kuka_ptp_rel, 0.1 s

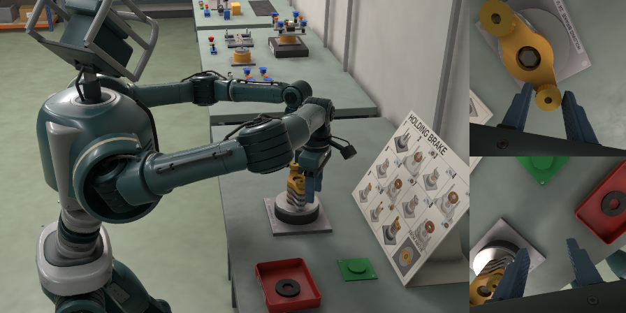R joints 117 33 -117 91 -68 79 93, 500 -166 182, 1 1 -100, -68 -74 -1, 47. L joints 85 13 -77 68 81 -99 90, 546 49 140, 1 0 -100, -58 82 0, 37. Torso joints 400. Base. Camera -27 -1226 883, 27 85 -46, 95 -31 -1

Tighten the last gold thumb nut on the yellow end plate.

R: PTP_REL {A1 0.08, A2 -0.03, A3 0.04, A4 -0.02, A5 0.06, A6 0.09, A7 0.01}
L: PTP_REL {A1 -0.16, A2 0.22, A3 0.39, A4 0.37, A5 -0.17, A6 -0.04, A7 11.78}
